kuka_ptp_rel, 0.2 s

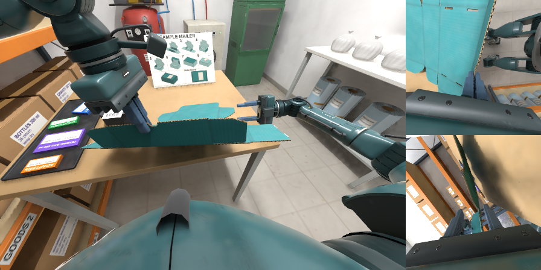R joints 50 58 -57 76 -24 66 17, 525 -229 103, 17 98 -14, -38 -6 -92, 46. L joints 110 37 -80 115 118 -93 -22, 341 79 239, -4 -17 -99, -97 26 0, 2. Torso joints 306. Base. Camera 109 -12 434, 68 -11 -72, -15 -99 0

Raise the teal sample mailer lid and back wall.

R: PTP_REL {A1 0.07, A2 -0.04, A3 -0.05, A4 -0.10, A5 -0.03, A6 0.00, A7 0.18}
L: GRIP(0.5)
